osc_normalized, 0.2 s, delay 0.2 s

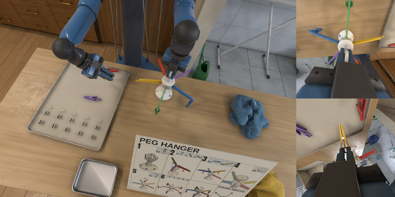R 414 -217 919, 13 62 -77, -84 48 25, 10. L 495 38 987, 0 0 -100, -64 -77 0, 11. Camera 852 -205 1556, -41 19 -89, 24 97 9

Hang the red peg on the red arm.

[0.057, 0.143, 0.023, 0.351, -0.312, 0.074, 1.00, 0.000, 0.000, 0.000, 0.000, 0.000, 0.000, 1.00]
